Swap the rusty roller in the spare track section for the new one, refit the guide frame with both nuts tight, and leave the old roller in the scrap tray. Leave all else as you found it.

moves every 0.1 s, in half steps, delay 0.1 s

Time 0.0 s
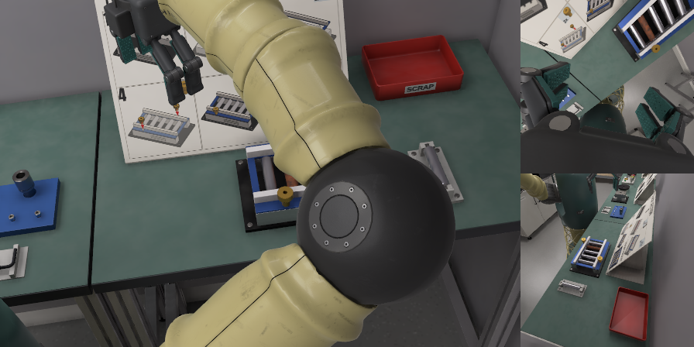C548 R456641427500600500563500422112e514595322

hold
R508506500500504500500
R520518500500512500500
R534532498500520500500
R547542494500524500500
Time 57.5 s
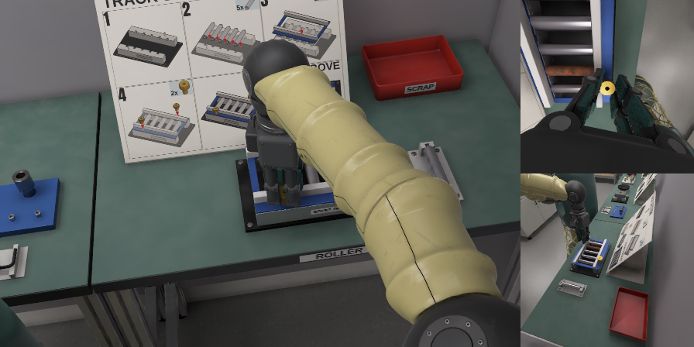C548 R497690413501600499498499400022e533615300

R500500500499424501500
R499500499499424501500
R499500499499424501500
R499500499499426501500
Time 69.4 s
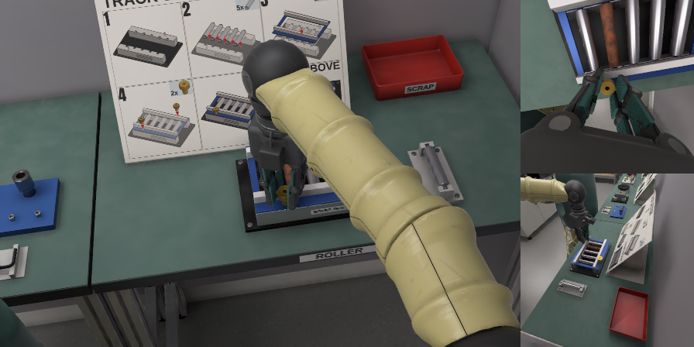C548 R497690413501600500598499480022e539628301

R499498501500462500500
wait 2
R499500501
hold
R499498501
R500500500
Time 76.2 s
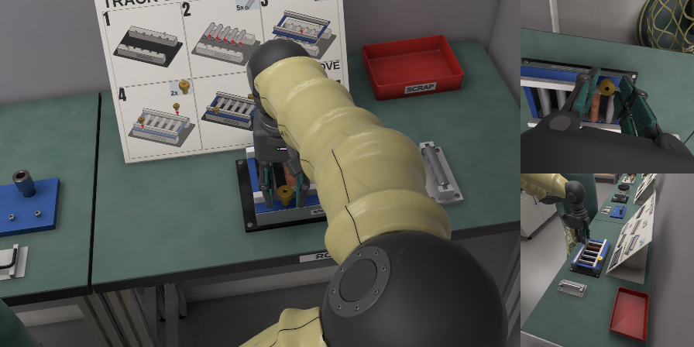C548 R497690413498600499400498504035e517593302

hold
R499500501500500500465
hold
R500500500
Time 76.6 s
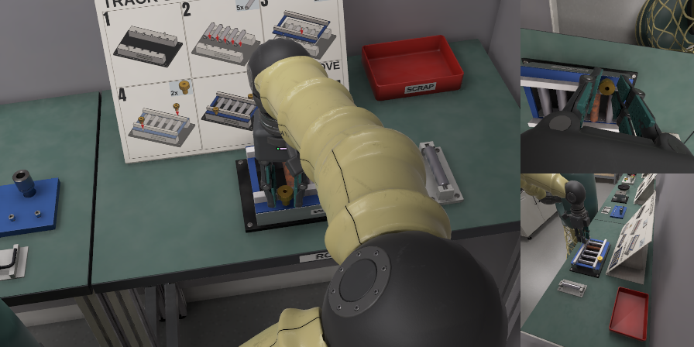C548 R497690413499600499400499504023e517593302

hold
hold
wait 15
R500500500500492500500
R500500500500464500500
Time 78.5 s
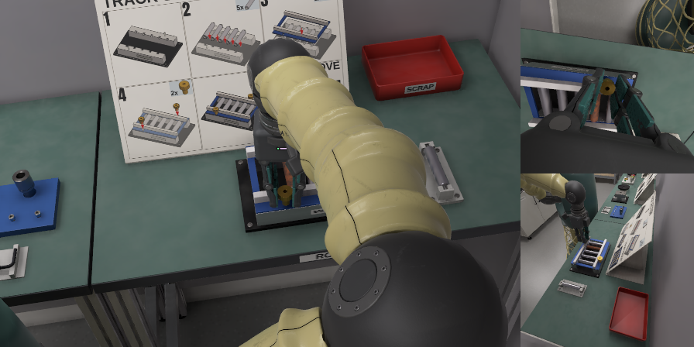C548 R497690413499600499400499502022e518594302

R500500500500436500500
R500500500500424500500
R500500500500422500500
R500500500500422500500
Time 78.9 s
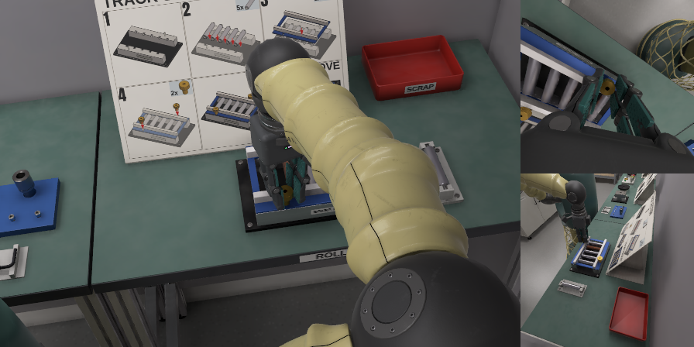C548 R497690413499600498414499450022e524601301

R500500500500422500500
R500500500500424500500
R500500500500424500500
R500500500500422500500
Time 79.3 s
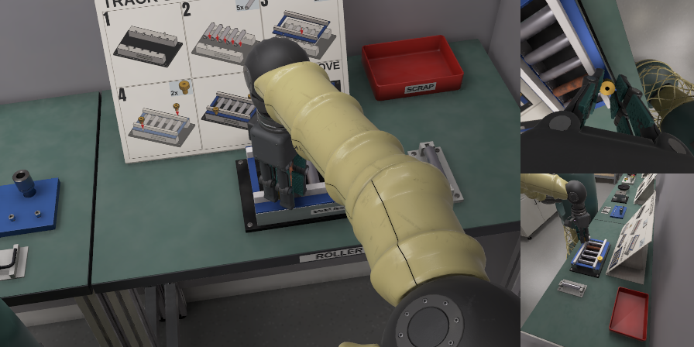C548 R497690413501600498457499410022e529608301

R500500500500422500500
R500500500500422503500
R500500500499424501500
R500500500500424500500
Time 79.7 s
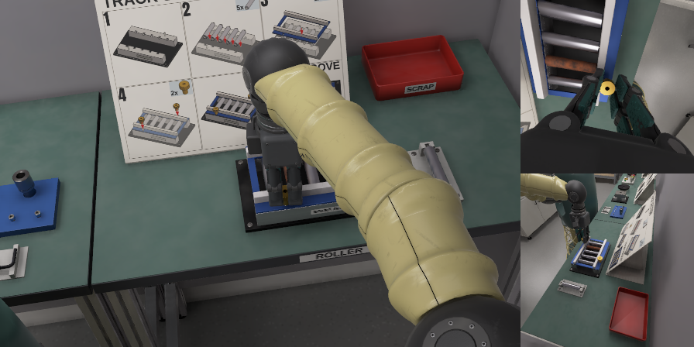C548 R497690413501600499515499401022e533615301

R500500500500422500500
R499498499500422500500
R499498499500422500500
R499498499499422501500
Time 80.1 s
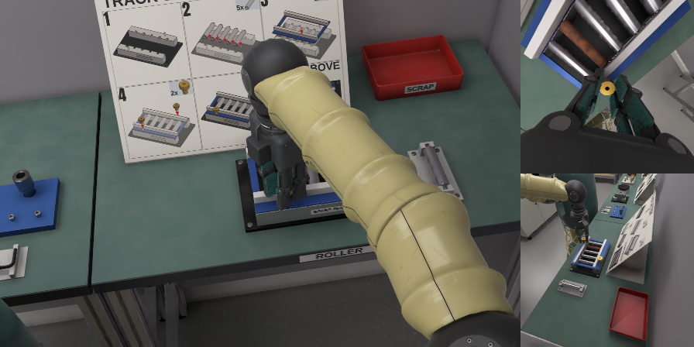C548 R497690413501600499568499427022e536622301

R499498501499424501500
R499498501500424500500
R499498501500422500500
R499498499500430500500
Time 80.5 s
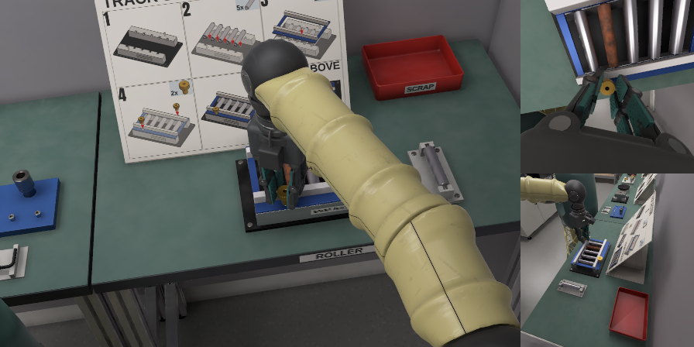C548 R497690413501600500598499478022e539627301

R499500499500458500500
hold
hold
R500500500500500500500
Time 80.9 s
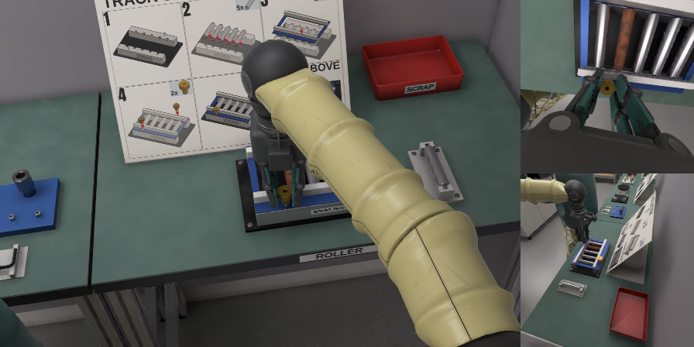C548 R497690413501600500600499496022e540629301

hold
R500498500
hold
R500500500
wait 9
R499500499
hold
hold
hold
R499500501
hold
hold
R500500500500500500515
R500500500500500500513
hold
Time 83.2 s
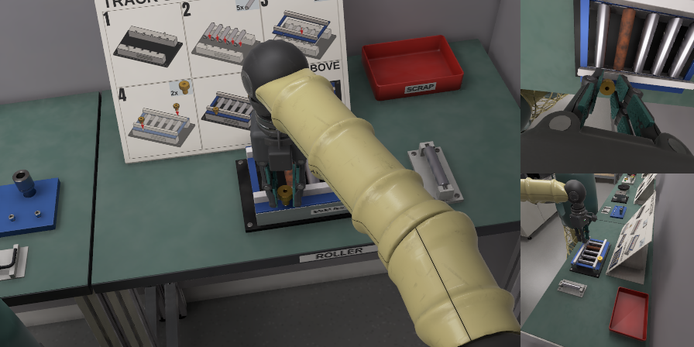C548 R497690413501600500600499496039e540629301

hold
hold
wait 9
R499500501500510500500
R499500501500534500500
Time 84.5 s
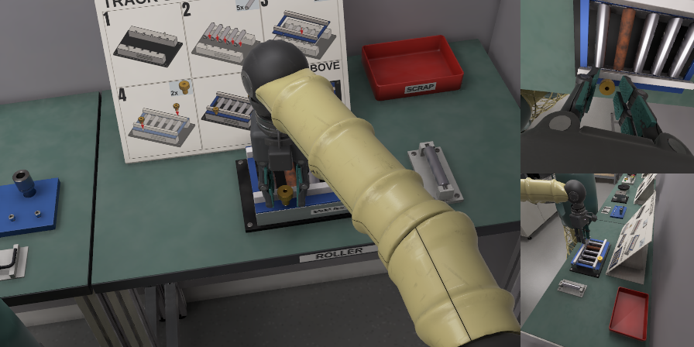C548 R497690413501600500600499495035e540629301

R500498500500552500500
R500498500500558500500
R499498499500560500500
R497500500500560500500
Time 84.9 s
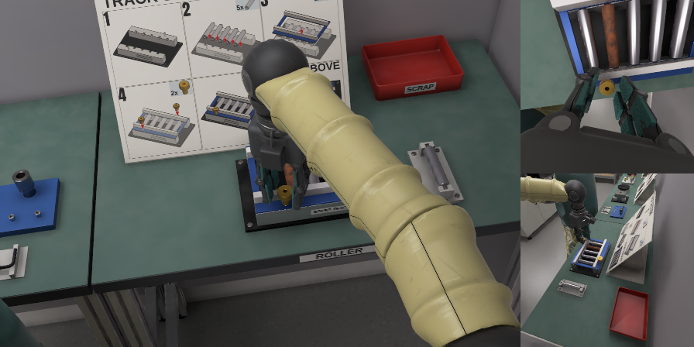C548 R497690413501600500591499458035e538624301

R499500501499560499500
R500498500499560499500
R500498500500560500500
R500498500500560500500
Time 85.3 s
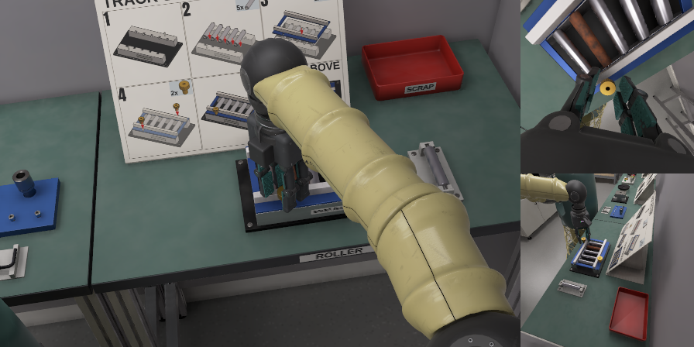C548 R496690413502600499562498421035e535619301

R500500500500560500500
R500500500501560499500
R500500500500560500500
R500500500500560500500
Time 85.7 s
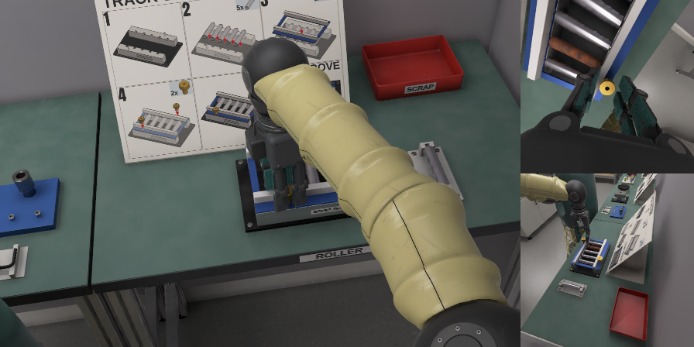C548 R497690413501600498519498402035e532614301

R501498501500560500500
R500498500500560500500
R500498500500560500500
R499500501500558500500
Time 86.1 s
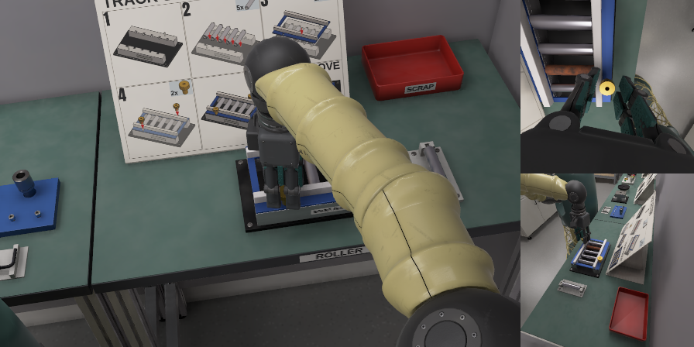C548 R497690413500600498473498404035e529609301

R497500500500558500500
R499498499499560499500
R500500500499560499500
R499500501501560499500
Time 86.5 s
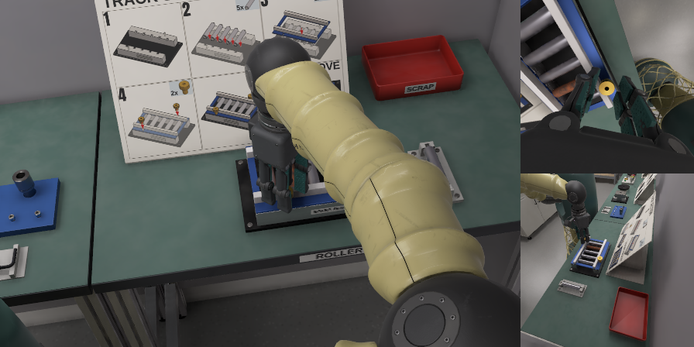C548 R497689413499600498433498426035e525603301

R500500500501560499500
R500498500500560500500
R499498501500560500500
R500500500500560500500
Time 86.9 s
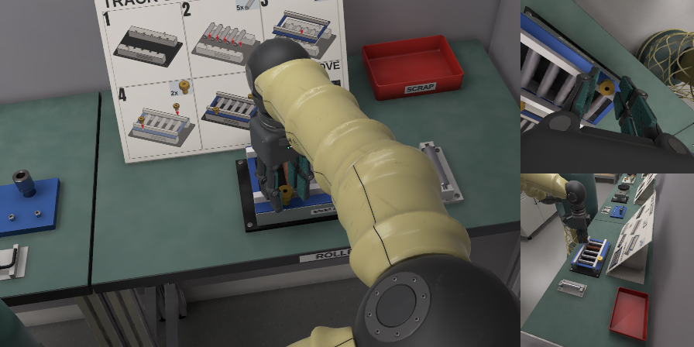C548 R497690413499600498407498464035e521598302

R499498499500560500500
R499498499500550500500
R499500499500526500500
hold
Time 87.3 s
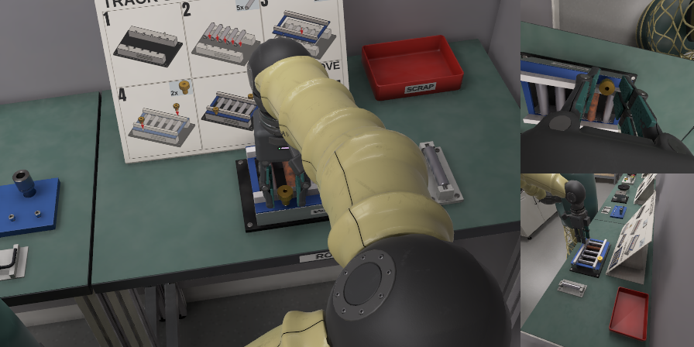C548 R496690413498600499400498503035e517593302

hold
R499500501
hold
hold
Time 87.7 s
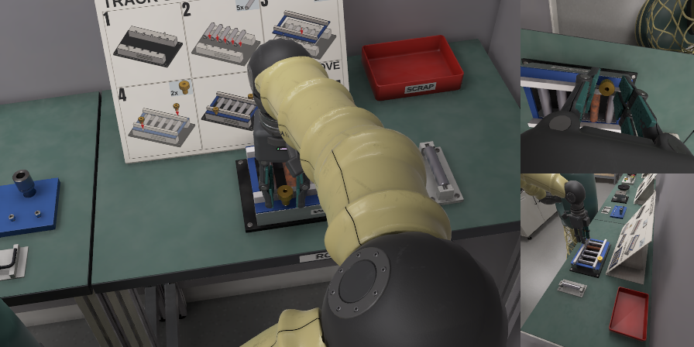C548 R496690413498600499400498504035e517593302

hold
R501498501500500500465
hold
R499500501
hold
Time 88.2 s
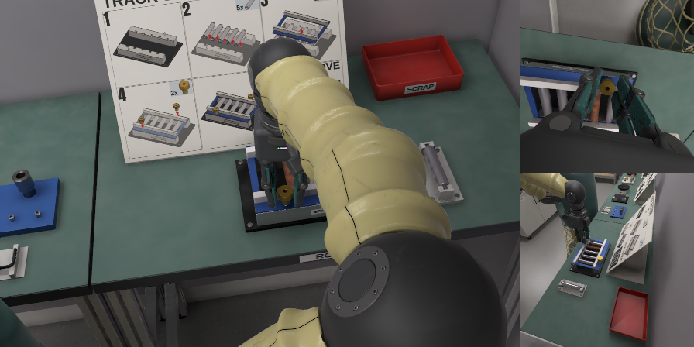C548 R497689413498600499400498504023e517593302

hold
hold
R499500499
hold
hold
R500500500
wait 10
R500500500500488500500
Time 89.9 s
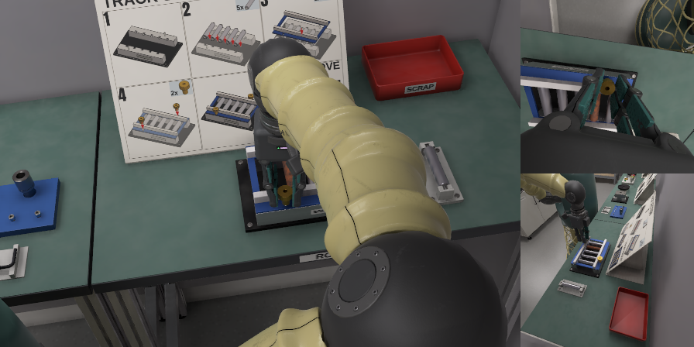C548 R497689413498600499400498504022e517593302

R500500500500456500500
R500500500500432500500
R500500500500424500500
R500500500500422500500
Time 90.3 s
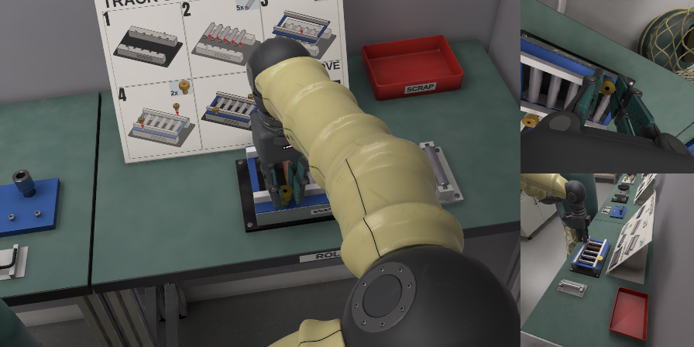C548 R497689413499600498408498460022e522599301

R500498500500422500500
R500498500500424500500
R500498500500424500500
R500500500500422500500
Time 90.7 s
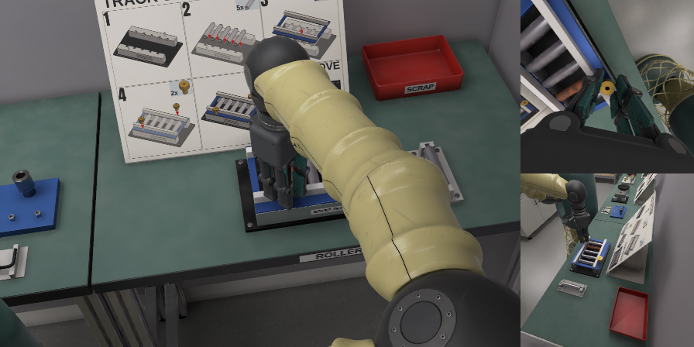C548 R497689413500600498446498416022e528607301

R500500500499422501500
R500500500499424501500
R499500499500424500500
R499500499499422501500
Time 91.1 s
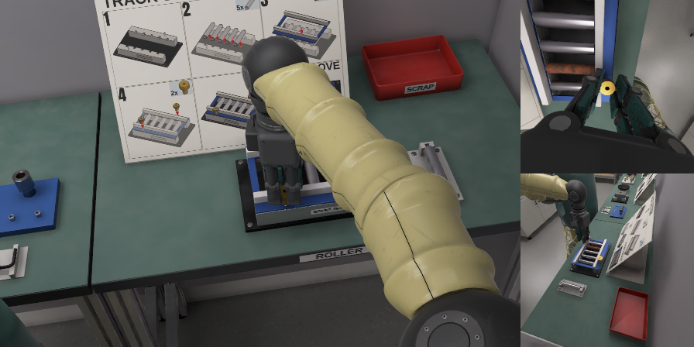C548 R497689413501600498503498400022e532614301

R500500500499422501500
R499500501499422501500
R499500501499422501500
R499500499500422500500
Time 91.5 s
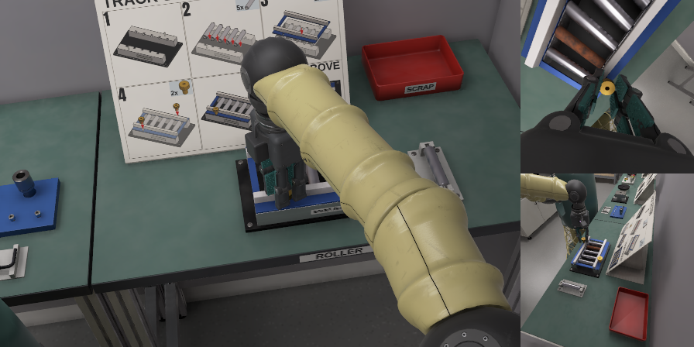C548 R497689413502600499559498420022e536620301

R499500499500424500500
R499500499499424501500
R499500501499422501500
R499500501499422501500
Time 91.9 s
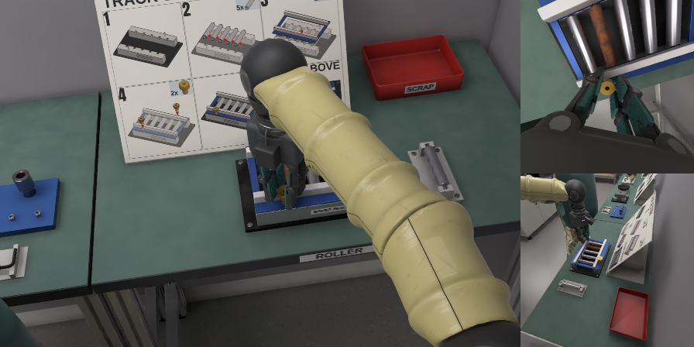C548 R497689413502600500594498467022e538626301

R499500501500436500500
R500500500500466500500
hold
hold
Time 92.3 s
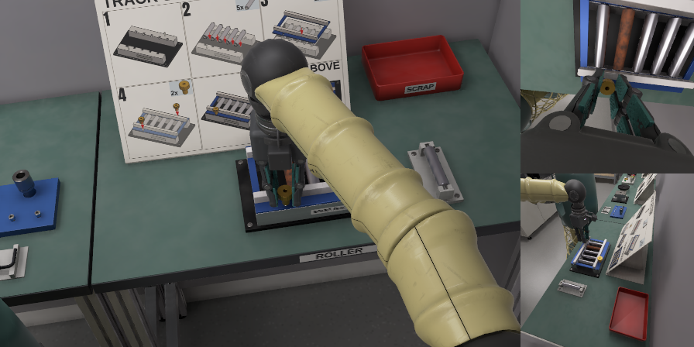C548 R497689413502600500600498496022e540629301

R500500500500500500500
hold
R500498500
hold
R500500500
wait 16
R500500500500500500515
R500500500500500500513
hold
hold
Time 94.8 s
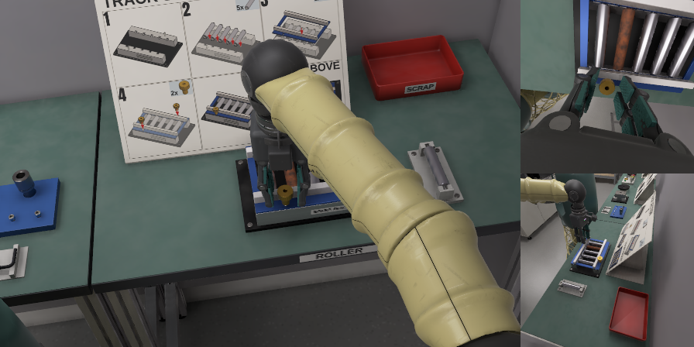C548 R497689413502600500600498496036e540629301

hold
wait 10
R499500501499500501500
hold
hold
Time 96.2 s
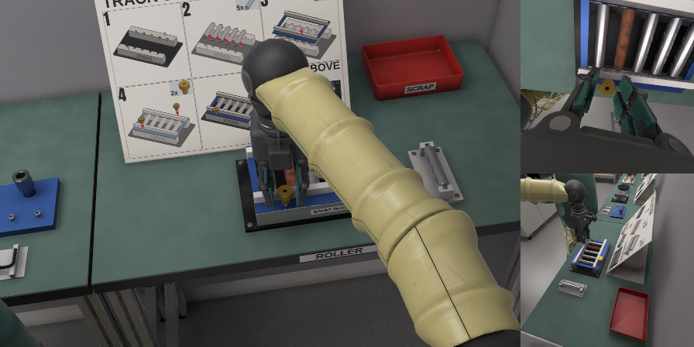C548 R496689413501600500600499496036e540629302

hold
R499498501500500503500
hold
R500500500
hold
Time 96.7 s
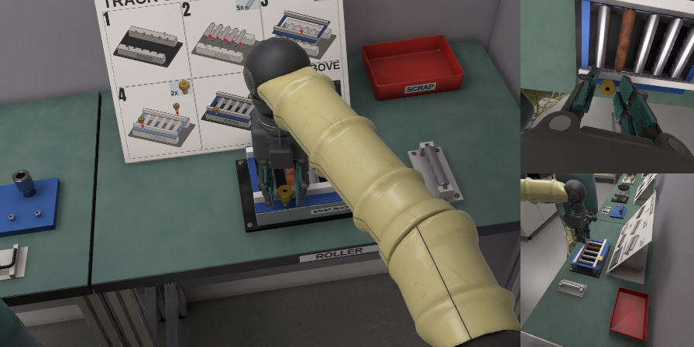C548 R496689414500600500600500496035e540629302

hold
R500500500500504500500
R500500500500526500500
R500500500500548500500
R497498500499558499500
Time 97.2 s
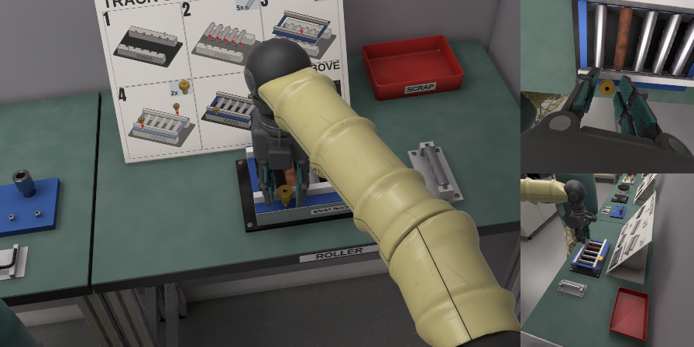C548 R497689413500600500598500483035e539628301

R497498500499560499500
R500498500500560500500
R500500500500560500500
R500500500500560500500
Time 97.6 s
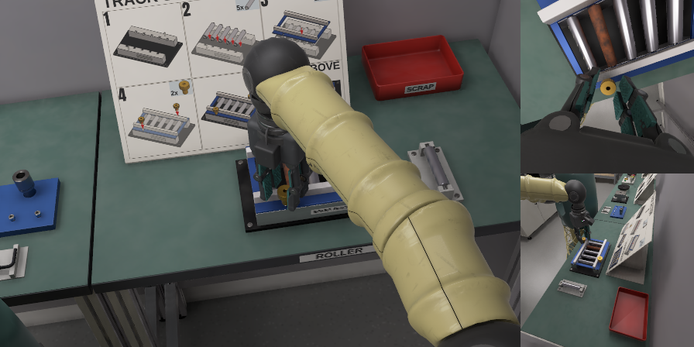C548 R496689413500600499580500440035e537622301

R500498500500560500500
R500498500501560499500
R500500500501560499500
R499500499500560500500
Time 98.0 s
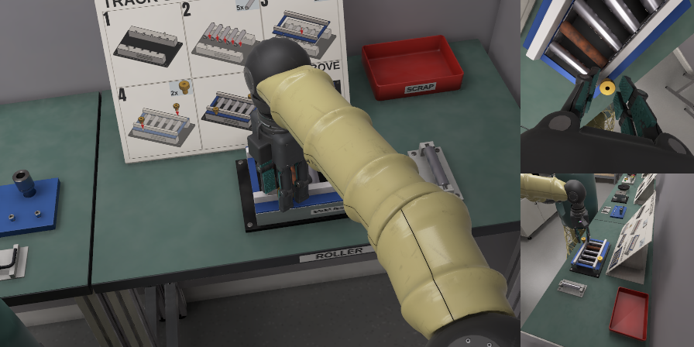C548 R497689413500600500545500411035e534617300

R499498501500560500500
R500500500500560500500
R499500501500560500500
R500500500500560500500
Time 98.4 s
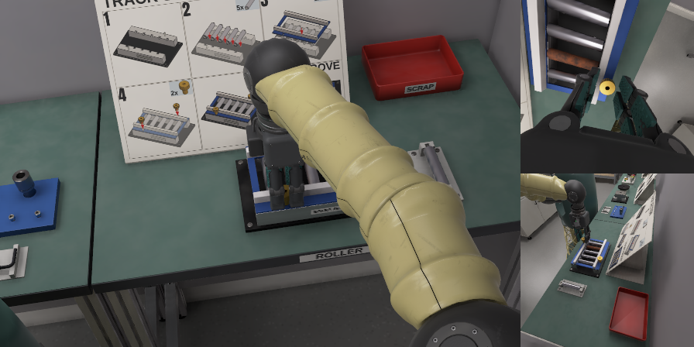C548 R497689413500600500500500400035e531612300

R500498500500560500500
R500498500500560500500
R500500500499558499500
R500500500500558500500
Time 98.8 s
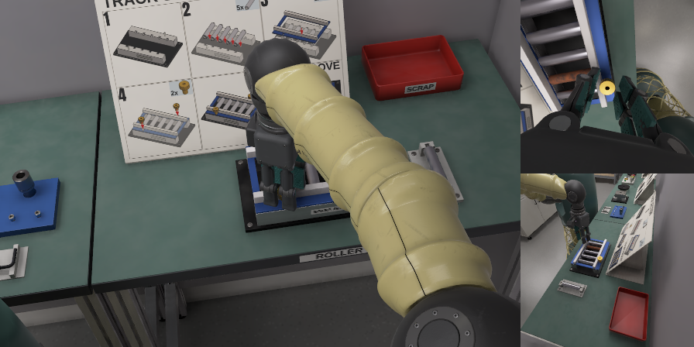C548 R497689413500600500455500411035e528607300

R499498501500560500500
R500498500500560500500
R500500500500560500500
R500498500500560500500
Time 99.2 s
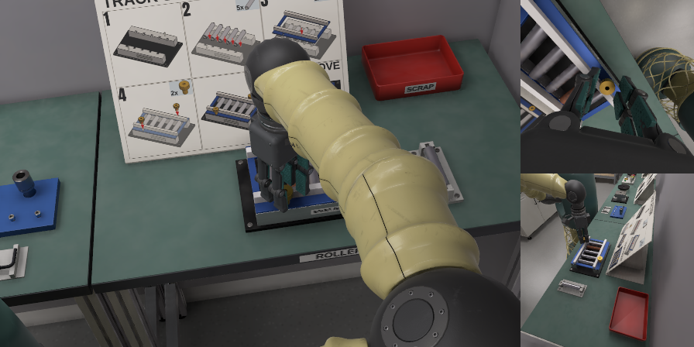C548 R497689413500600500420499440035e524601300

R499498499500560500500
R499500501500560497500
R499500501499560499500
R500498500500554500500
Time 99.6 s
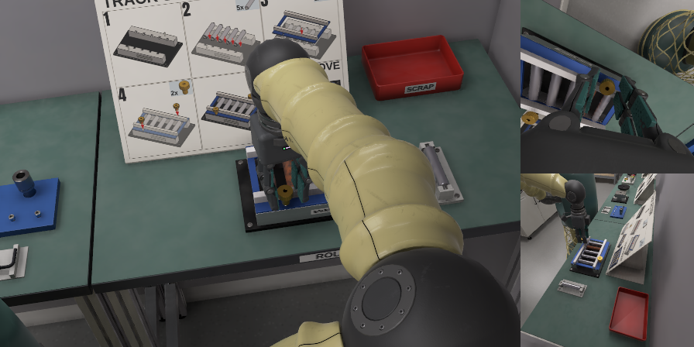C548 R497689413500600499401500483035e518594302

R500500500500532500500
R499500499500512500500
hold
hold
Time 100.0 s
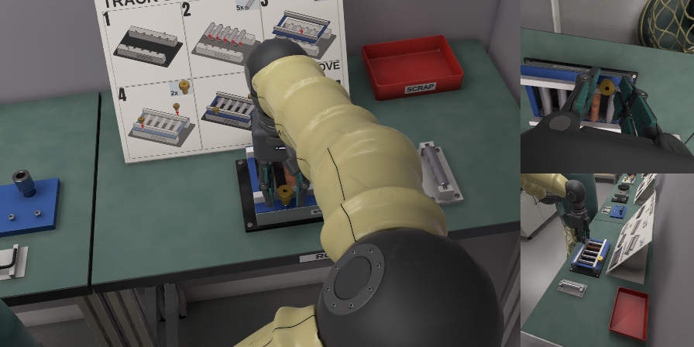C548 R497689413500600499400500504035e517592302

R499500501
hold
hold
R500498500
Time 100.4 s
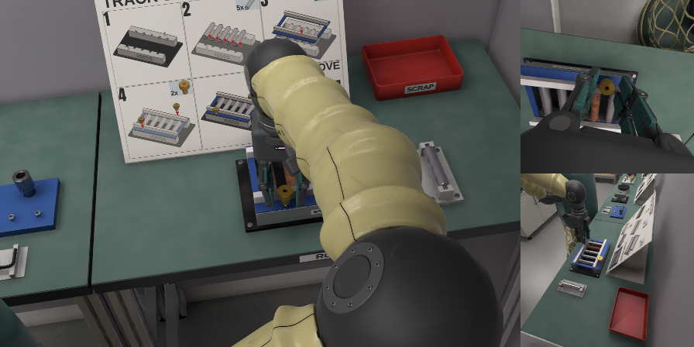C548 R497689413500600499400500504036e517592302

hold
hold
R500500500500500500465
hold
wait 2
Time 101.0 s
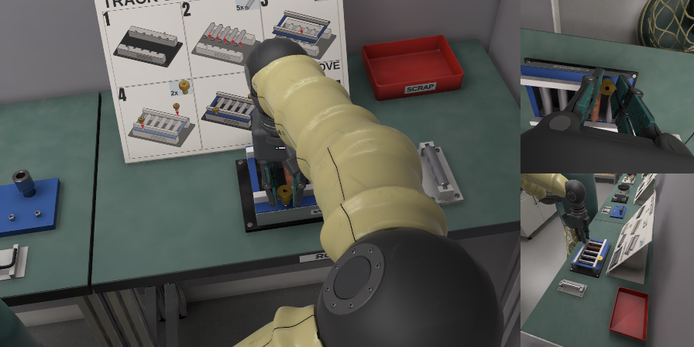C548 R497689413500600499400500504023e517592302

hold
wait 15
R499500501500482500500
R499500501500450500500
R500500500500428500500
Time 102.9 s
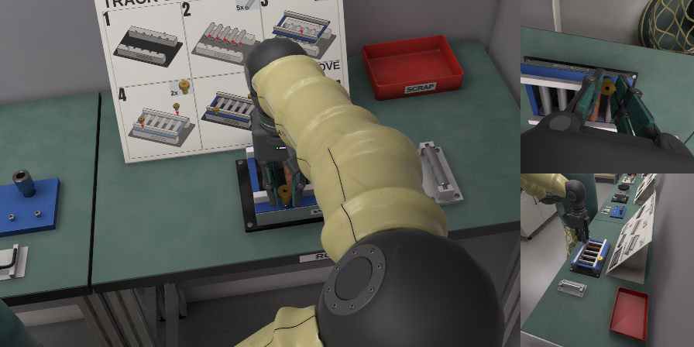C548 R497689413500600499400500493022e519595301

R500500500501422501500
R500500500501422501500
R500498500500422500500
R500498500500422500500
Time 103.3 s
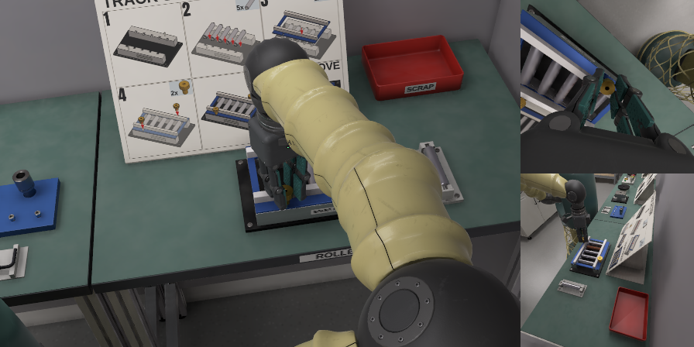C548 R497689413500600499421500439022e525603300

R500498500501422501500
R500498500501424501500
R500498500499424501500
R500498500499422501500
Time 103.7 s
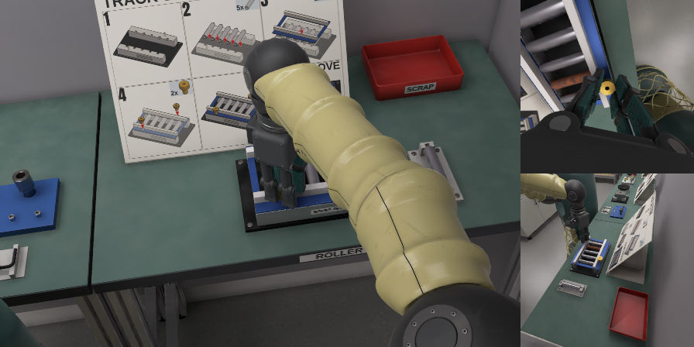C548 R497689413500600500469500405022e530611300

R499498501500422500500
R499498499500422500500
R500498500499422501500
R499498499499424501500
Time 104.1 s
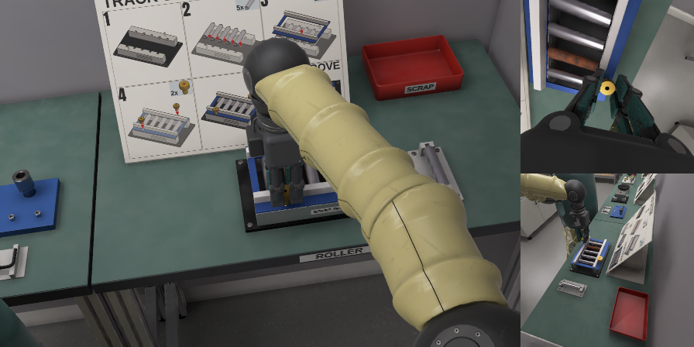C548 R497689413500600500529500404022e534618300

R499502501500424500500
R499502501500422500500
R497500500500422500500
R499500499500424500500
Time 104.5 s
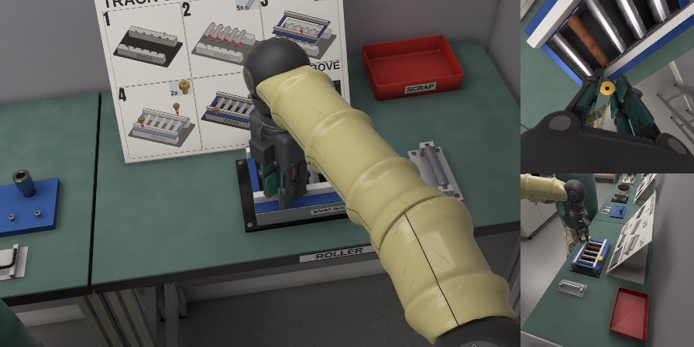C548 R497689413500600500578500437022e537624301

R500500500500424500500
R499500501499422501500
R499500501499440501500
R499498501500472500500
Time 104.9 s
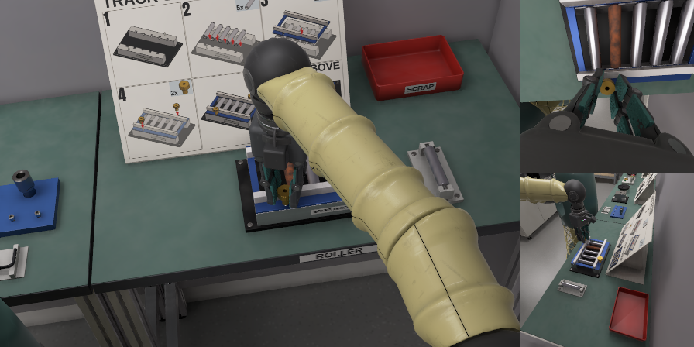C548 R497689413500600499599500490022e540629301

hold
R499500499
hold
R499498501
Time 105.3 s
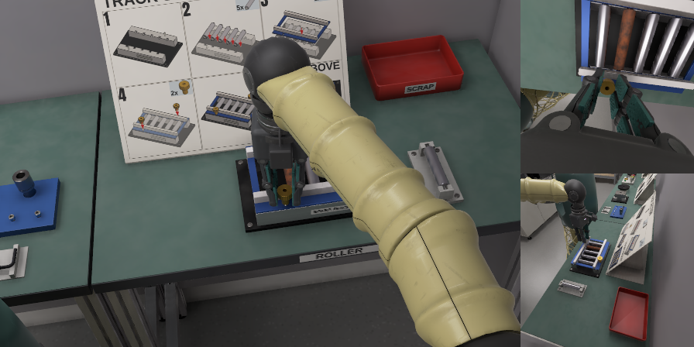C548 R497689413500600500600500496022e540629301

hold
R500498500
hold
R500498500
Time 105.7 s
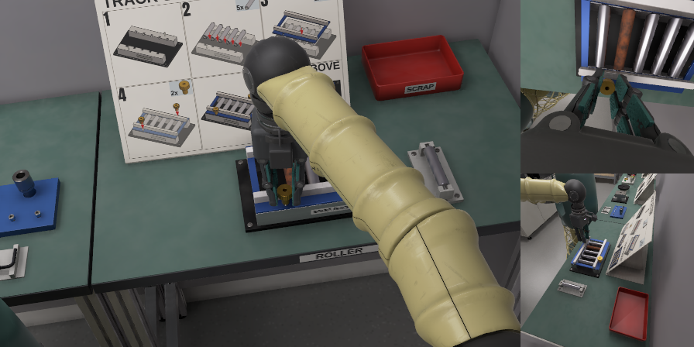C548 R497689413500600500600500496022e540629301

hold
R500496500
hold
R497498500
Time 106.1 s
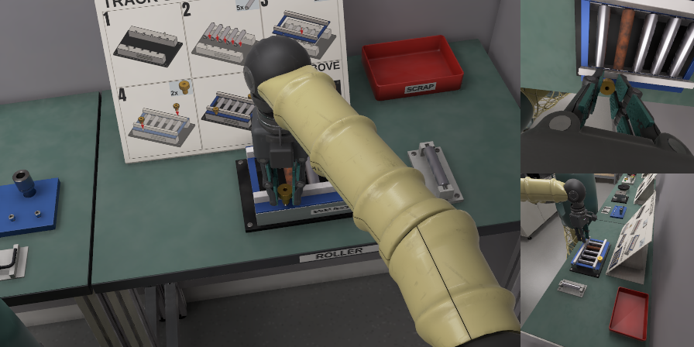C548 R497688413500600500600500496022e540629301

R497498500
R500496500
R500496500
hold
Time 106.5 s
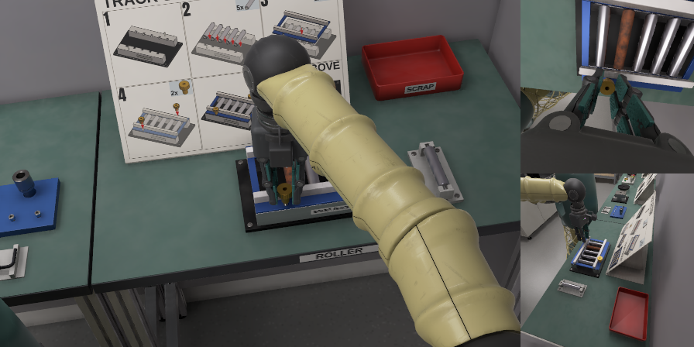C548 R497688413500600500600500496022e540629301

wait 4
R499480499
R497464500
R494466503500510500500
R490478507500522500500
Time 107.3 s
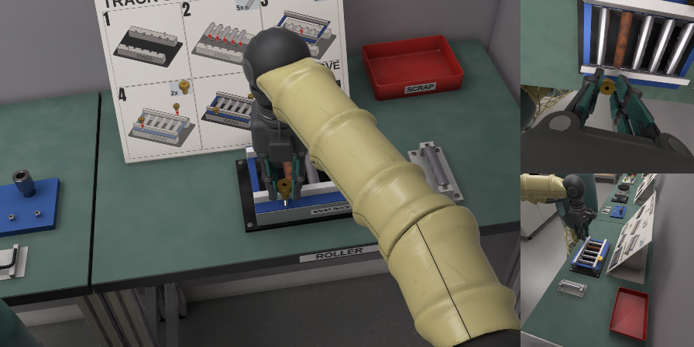C548 R496683413500600500600500495022e538626301

R481486510500528500500
R473490512500532500500
R464492518500534500500
R460496519500532500500
